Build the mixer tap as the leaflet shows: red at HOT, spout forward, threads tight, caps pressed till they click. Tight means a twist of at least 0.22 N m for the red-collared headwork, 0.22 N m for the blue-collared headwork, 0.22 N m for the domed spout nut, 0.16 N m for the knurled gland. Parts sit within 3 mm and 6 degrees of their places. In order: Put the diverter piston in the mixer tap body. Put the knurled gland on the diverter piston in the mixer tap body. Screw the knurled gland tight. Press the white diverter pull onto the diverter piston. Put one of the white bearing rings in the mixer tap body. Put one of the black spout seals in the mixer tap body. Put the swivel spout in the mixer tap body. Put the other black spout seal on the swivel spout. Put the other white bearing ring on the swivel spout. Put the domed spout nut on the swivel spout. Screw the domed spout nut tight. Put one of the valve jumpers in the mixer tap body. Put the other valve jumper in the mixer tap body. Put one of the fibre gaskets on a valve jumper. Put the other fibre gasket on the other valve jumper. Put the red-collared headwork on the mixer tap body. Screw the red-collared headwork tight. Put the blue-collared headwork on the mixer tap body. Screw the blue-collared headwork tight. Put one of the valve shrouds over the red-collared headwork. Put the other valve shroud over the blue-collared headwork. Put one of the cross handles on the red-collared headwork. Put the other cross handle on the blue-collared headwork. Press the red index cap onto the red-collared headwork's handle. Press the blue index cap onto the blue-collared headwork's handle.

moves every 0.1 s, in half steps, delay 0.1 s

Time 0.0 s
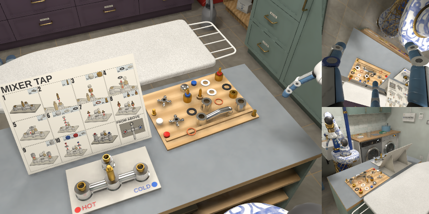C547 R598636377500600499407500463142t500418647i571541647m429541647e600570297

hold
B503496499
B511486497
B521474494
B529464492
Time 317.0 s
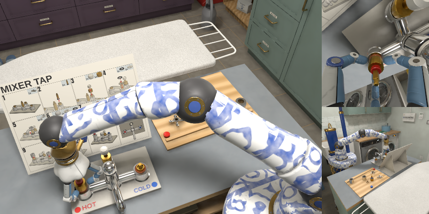C547 R441696362501600501579500439041t500472633i524514633m475514633e519613363

hold
hold
Rt500504500i497499500m502499500
Rt500506500i496498500m504498500
Ri496498500
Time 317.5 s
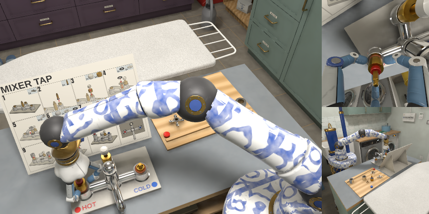C547 R441696362500600501582500443040t500473633i524514633m476514633e519613364

Rt500503500i496497500m504498500
Rt500503500i496497500m504497500
Rt500498500i500499500m504497500
Rt500501498i496498497m504498497
Rt500506495i489494493m510494493
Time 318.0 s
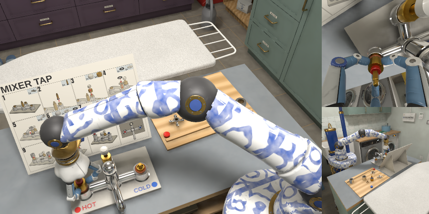C547 R441696362500600501582500443030t500478633i520511633m480511633e519613364

Rt500509494i486492491m513493491
Rt500508496m512493492
R500498500500502500500t500508496i487493492m513493492
R500498500500516500500t500509495i485492490m514492490
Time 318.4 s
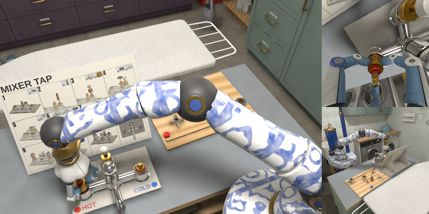C547 R441697362500600501582500443027t500479631i519511632m481511632e519613364

R500498500500532500500t500507496i487493492m512493492
R500498500500552500500
R500498500500570500500t500508496
R500498500500588500500
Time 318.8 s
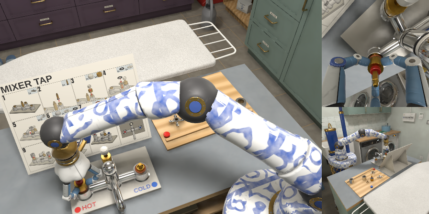C547 R441697362500600501563501422027t500479631i519511632m481511632e519612363

R500498500499600498500t500509495i485492490m514492490
R500498500500606500500t500510494i483491488m516491489
R500498500500608500500t500511493i482491487m517491488
R500498500500608500500
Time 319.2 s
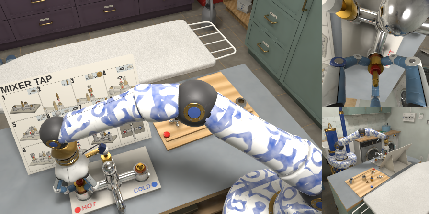C547 R441697362501600501495501400027t500479631i519510632m482511632e518611359

R500498500500608500500
R500498500500608500500
R500498500500608500500
R499498498500608500500
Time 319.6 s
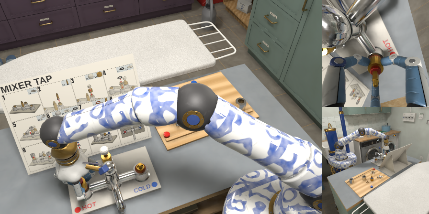C547 R441697362501600501426501433027t500479631i519510632m482510632e518609355

R499498498500608500500
R500498500500608500500
R500498500500608500500
R500498500501608502500
